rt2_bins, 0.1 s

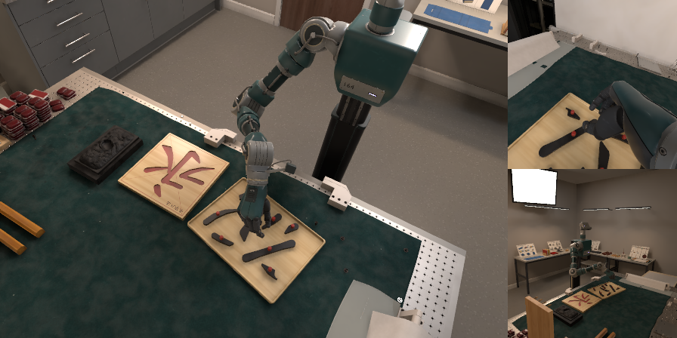R 563 -47 950, 6 42 -91, 100 2 8, 13, tips 15 27 125, 15 66 125, 6 44 74, -10 40 66, -21 39 60. Base. Camera 1005 107 1811, -56 -26 -78, -50 86 7

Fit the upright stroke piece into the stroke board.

0 129 128 119 128 128 128 222 128 128 128 128 128 128 128 128 128 128 128 128 128 128 128 128 128 128
